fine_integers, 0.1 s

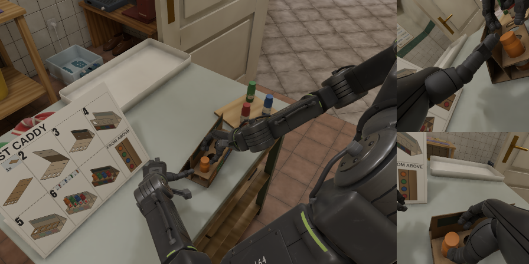R 459 -16 115, 25 36 -90, 83 -56 1, 41, tips 12 13 105, 20 66 106, 6 66 105, -9 34 56, -18 33 50. L 525 125 80, 17 -18 -97, -67 70 -24, 38, tips 98 -39 41, 22 -87 105, 4 -93 105, -11 -94 101, -28 -77 91. Base. Camera 128 490 838, 41 -56 -72, -80 -60 1
45939,-1609,11530,-25368,-13430,-5987,4087,1244,1252,10459,1966,6616,10561,572,6583,10502,-853,3351,5554,-1777,3268,4992,52507,12504,7981,-11247,28157,-3496,3813,9840,-3893,4088,2170,-8654,10521,362,-9276,10479,-1073,-9379,10083,-2763,-7731,9079,0,0,0

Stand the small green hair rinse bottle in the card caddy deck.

45573,-3219,13265,-25344,-13410,-6102,4125,1230,1264,10459,1967,6557,10560,569,6590,10499,-857,3341,5549,-1802,3317,4954,52509,12489,7983,-11247,28155,-3473,3806,9843,-3879,4089,2230,-8741,10462,364,-9273,10509,-1043,-9445,10102,-2794,-7785,9084,-7,7,2
